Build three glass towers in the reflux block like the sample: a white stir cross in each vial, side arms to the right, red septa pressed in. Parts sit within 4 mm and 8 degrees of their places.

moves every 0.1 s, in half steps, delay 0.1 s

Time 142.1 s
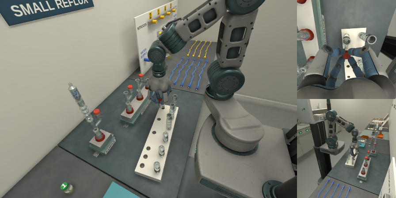C541 R508614381502600507535505407020t500481657i519500657m500520657r480500657e565509365

R490446566499590506500i475500486m500476487
R487462573499600506500t500515492i476500486m500477487r524500487e488502517
R487472573500602504500e480504520
R491476570500604504500
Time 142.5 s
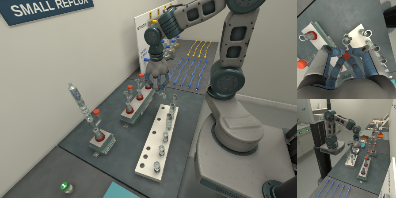C541 R506603394501600505470505405021t500481657i519500657m500520657r480500657e567509366

R489478565500604504500t500514493i477500487m500478488r523500488
R489480563500604504500
R492480562500604504500
R490480561500602504500
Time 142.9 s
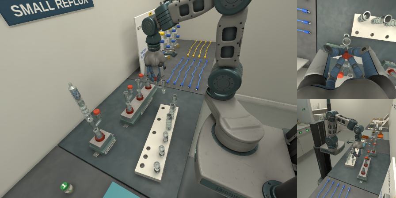C541 R504597410501600503407502462021t500481657i519500657m500520657r479500657e560510371

R490480561501602503500
R490480566499604502500
R490478568498604504500
R490478568499600502500
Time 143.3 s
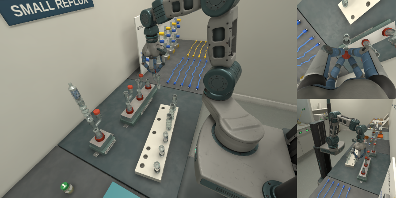C541 R502593422501600501404501529021t500481657i519500657m500520657r479500657e555511375

R490478568499596502500e470516539
R488480567499586502500e471518540
R491484564500572500500e472518538
R492490553500554500500e475518532
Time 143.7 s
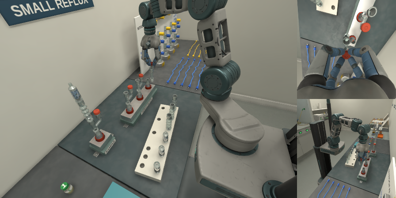C541 R500589437500600500443501582021t500481657i519500657m500520657r479500657e548515383

R494496543502538501500
R497502527502524501500
R499506513500512500500
R498506504500504500500
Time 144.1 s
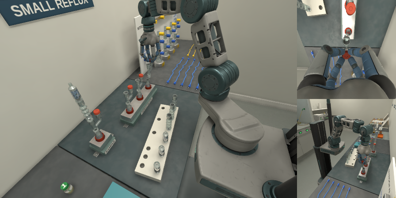C541 R498589445500600500466501594021t500481657i519500657m500520657r479500657e544518389

hold
R498502499
R500502500
R500502500
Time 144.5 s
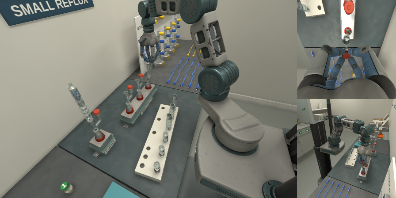C541 R498589445500600500467500595021t500481657i519500657m500520657r479500657e543518389

R500502500
hold
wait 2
R499500497
R495502498
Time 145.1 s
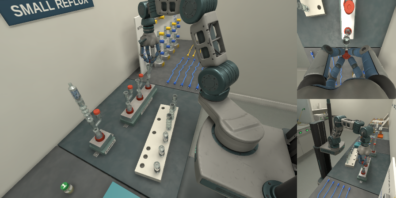C541 R498590445500600500467500594021t500481657i519500657m500520657r479500657e543518389

R491504496
R489506495
R491504496
R493504497500498500500
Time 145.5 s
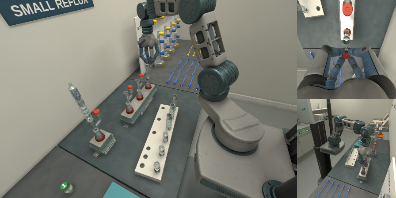C541 R496591444500600500467500594021t500481657i519500657m500520657r479500657e542519389

R496506498
R498510499
R500510500
R500510500
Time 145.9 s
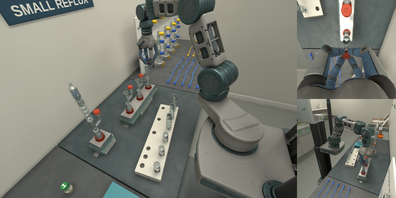C541 R495592444500600500466500594021t500481657i519500657m500520657r479500657e541519389

R500510500
R500510500
R500510500
R500510500
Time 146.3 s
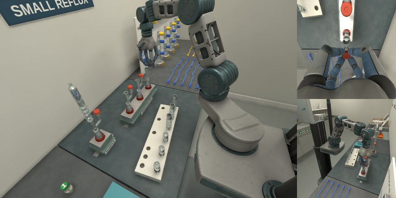C541 R495595444500600500466500594021t500481657i519500657m500520657r479500657e541519390

R500510500
R501510498
R501510498
R500508500
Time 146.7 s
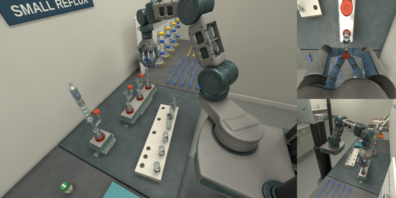C541 R496597444500600500466500594021t500481657i519500657m500520657r479500657e541519390

hold
hold
R500502500t500512494i480500489m500482490r519500490
R500504500t500505498i492500496m500492496r508500496
Rt500499500i501500500m500501500r499500500
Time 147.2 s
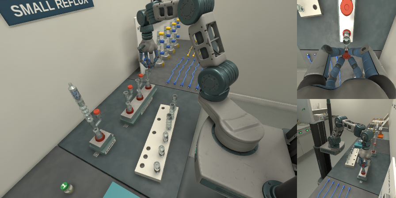C541 R496598444500600500466500594021t500481657i519500657m500520657r479500657e541519390

R498502499t500497500i503500500m500503500r497500500
R498492499t500495500i504500500m500504500r496500500
R502478496500498500500t500485500i516500500m500514500r486500500
R510462483500488500500t500475501i526500500m500524500r476500500
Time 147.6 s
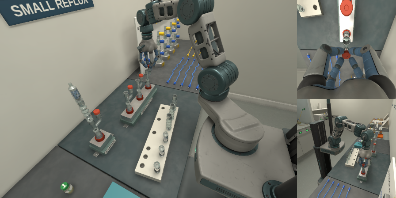C541 R495597444500600500466500594030t500476657i523500657m500524657r475500657e541519390

R522458461500474500500t500480501i522500500r480500500
R537476431500454500500t500489500m500513500
R552500407500434500500
R561520398500420500500
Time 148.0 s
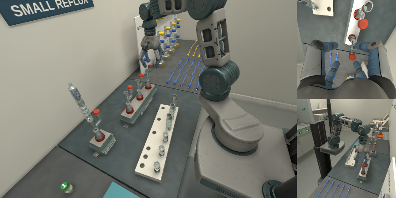C541 R501591433500600500443500582074t500454658i546500658m500546657r454500658e548514383

R560532395498412499500
R557538396498408499500e581486451
R556540398498408499500
R556538403498414499500
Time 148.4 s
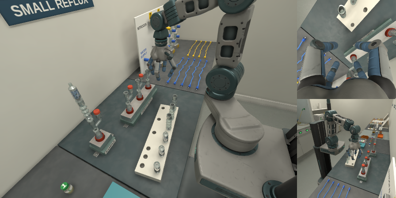C541 R516599408500600501402499521075t500453657i547500658m500547657r453500658e570509366

R551536409498424499500
R544532421498442499500
R537526436498458499500
R527518455498474499500
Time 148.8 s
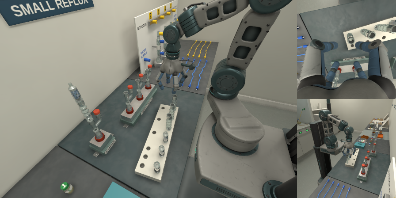C541 R525606391499600501403500476075t500453657i547500658m500547657r453500658e583509360

R518514469498484499500e523500502
R511508481498492499500e514498508
R508504488498496499500e506498507
Re502500505
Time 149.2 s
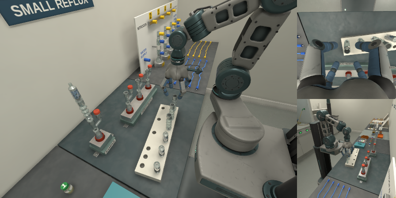C541 R528608386500600500405500468075t500453657i547500658m500547657r453500658e587509360

R498502499
R500502500
R500502500
R500502500
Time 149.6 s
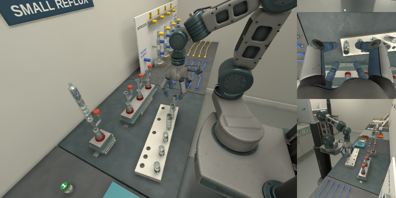C541 R528608385500600500405500467075t500453657i547500658m500547657r453500658e587509361

hold
hold
hold
R499532502t500512500i488500500m500488500r512500500
R499566502e461498524
